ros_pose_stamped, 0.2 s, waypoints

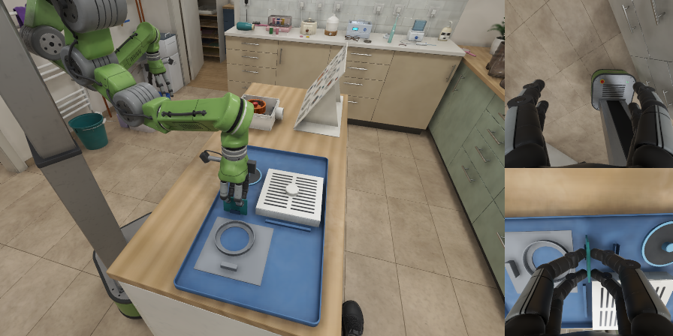R 203 -545 64, 0 0 -100, 82 57 0, 4, tips 19 -11 147, 18 10 147, -18 10 147, -18 -10 147. L 373 267 56, 0 0 -100, 0 -100 0, 126, tips 18 74 147, 18 -74 147, -18 -74 147, -18 74 147. Base. Camera -90 -942 581, 51 58 -64, 76 -65 1
right_pose: {position: {x: 0.2034, y: -0.5451, z: 0.0637}, orientation: {x: -0.464, y: -0.886, z: 0.001, w: 0.002}}
right_gripper: {position: 0.0042}
right_thumb: {thumb_x: 0.0186, thumb_y: -0.0106, thumb_z: 0.1469}
right_index: {index_x: 0.0184, index_y: 0.0097, index_z: 0.1468}
right_middle: {middle_x: -0.0184, middle_y: 0.0096, middle_z: 0.1473}
right_ring: {ring_x: -0.0184, ring_y: -0.0102, ring_z: 0.1471}
left_pose: {position: {x: 0.3726, y: 0.2673, z: 0.0564}, orientation: {x: -1.000, y: 0.000, z: 0.001, w: 0.000}}
left_gripper: {position: 0.1261}
left_thumb: {thumb_x: 0.0184, thumb_y: 0.0740, thumb_z: 0.1466}
left_index: {index_x: 0.0184, index_y: -0.0741, index_z: 0.1465}
left_middle: {middle_x: -0.0184, middle_y: -0.0741, middle_z: 0.1465}
left_ring: {ring_x: -0.0184, ring_y: 0.0741, ring_z: 0.1465}
base: {forward: 0.0000, left: 0.0000, turn_left: 0.000}

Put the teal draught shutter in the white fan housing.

right_pose: {position: {x: 0.2032, y: -0.5449, z: 0.0630}, orientation: {x: -0.464, y: -0.886, z: 0.001, w: 0.002}}
right_gripper: {position: 0.0000}
right_thumb: {thumb_x: 0.0186, thumb_y: -0.0006, thumb_z: 0.1439}
right_index: {index_x: 0.0184, index_y: -0.0021, index_z: 0.1418}
right_middle: {middle_x: -0.0184, middle_y: 0.0001, middle_z: 0.1423}
right_ring: {ring_x: -0.0184, ring_y: 0.0014, ring_z: 0.1425}
left_pose: {position: {x: 0.3726, y: 0.2673, z: 0.0564}, orientation: {x: -1.000, y: 0.000, z: 0.000, w: 0.000}}
base: {forward: 0.0001, left: -0.0001, turn_left: 0.000}
